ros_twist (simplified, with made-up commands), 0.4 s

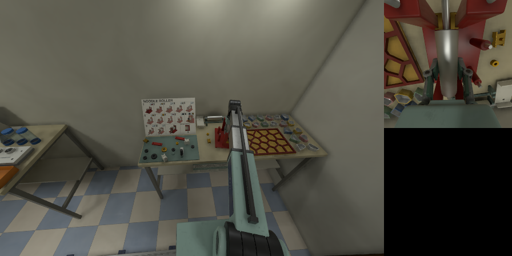R 715 -163 75, -17 3 -99, 17 98 0, 38. Base. Camera 38 165 791, 72 -5 -69, -6 -100 0

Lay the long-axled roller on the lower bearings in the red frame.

twist: {linear: {x: 0.000, y: -0.001, z: -0.014}, angular: {x: 0.00, y: 0.00, z: 0.00}}
gripper: {position: 0.027}
cmd_vel: {linear: {x: 0.000, y: 0.000}, angular: {z: 0.000}}
